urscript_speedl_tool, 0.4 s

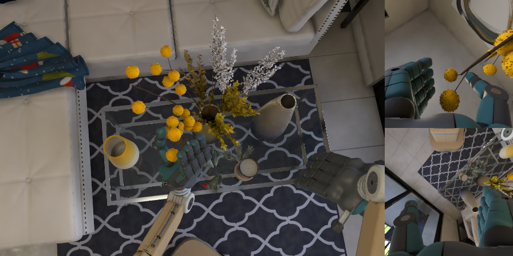R 383 984 44, 1 100 -1, -78 1 63, 156, tips 0 -96 181, 43 93 184, 14 93 184, -14 93 184, -43 93 184. L -41 1052 187, -2 -80 59, -79 38 49, 81, tips 0 56 181, 43 -51 184, 14 -51 184, -14 -51 184, -43 -51 184. Camera 2223, 0 98 21, 100 0 0

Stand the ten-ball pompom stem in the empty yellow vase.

speedl(in_tool([0.000, 0.001, 0.000, 0.00, 0.00, 0.00]), a=5) # right
rq_move(0) # right
set_thumb([0.000, 0.000, 0.000]) # right
set_index([0.000, 0.000, 0.000]) # right
set_middle([0.000, 0.000, 0.000]) # right
set_ring([0.000, 0.000, 0.000]) # right
set_little([0.000, 0.000, 0.000]) # right
speedl(in_tool([-0.006, 0.002, 0.038, 0.00, 0.00, 0.00]), a=5) # left
rq_move(165) # left
set_thumb([0.000, -0.021, 0.000]) # left
set_index([0.000, 0.015, 0.000]) # left
set_middle([0.000, 0.015, 0.000]) # left
set_ring([0.000, 0.015, 0.000]) # left
set_little([0.000, 0.015, 0.000]) # left
